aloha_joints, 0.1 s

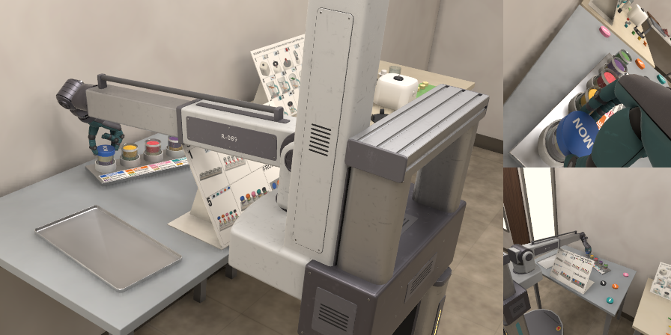R joints -1 85 309 -36 -92 102, 831 -92 85, 0 0 -100, -17 -99 0, 51, tips 15 13 122, 24 79 123, 6 78 123, -8 28 65, -17 31 57. Torso joints 711. Base. Camera -549 1120 914, 51 -74 -44, -80 -59 6
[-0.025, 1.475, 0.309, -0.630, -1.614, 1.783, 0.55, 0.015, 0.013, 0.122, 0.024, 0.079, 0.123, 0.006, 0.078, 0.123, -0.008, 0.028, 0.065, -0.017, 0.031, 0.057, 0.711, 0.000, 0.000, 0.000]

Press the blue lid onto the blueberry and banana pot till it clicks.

[-0.024, 1.477, 0.309, -0.630, -1.616, 1.781, 0.39, 0.015, 0.034, 0.117, 0.022, 0.065, 0.121, 0.006, 0.066, 0.120, -0.008, 0.029, 0.063, -0.016, 0.031, 0.058, 0.711, 0.000, 0.000, 0.000]
